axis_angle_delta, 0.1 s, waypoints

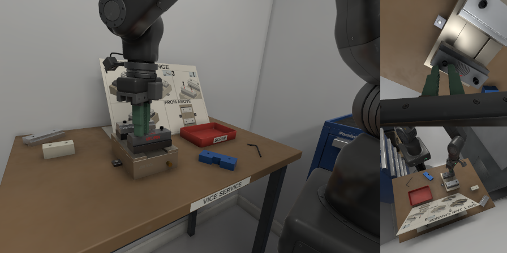R 493 176 112, 0 0 -100, 40 -91 0, 14. Camera 133 419 265, 62 -72 -31, -74 -67 7

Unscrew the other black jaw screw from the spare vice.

position: 0.5 0.8 0.0; rotation: 0.68 0.17 -0.71 0.2; gripper: 1.4
